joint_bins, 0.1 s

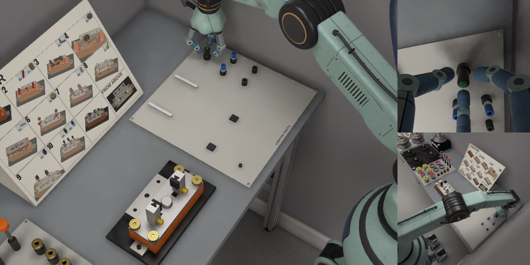R joints 19 59 48 2 66 111, 632 -217 41, 0 0 -100, -65 -76 0, 29, tips 0 -22 146, 20 12 146, -20 11 147. Torso joints 287. Base. Camera 47 704 1153, 32 -49 -81, -83 -56 0

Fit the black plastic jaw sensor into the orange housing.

128 128 128 128 128 128 43 128 131 128 126 126 128 132 126 128 128 128 128 128
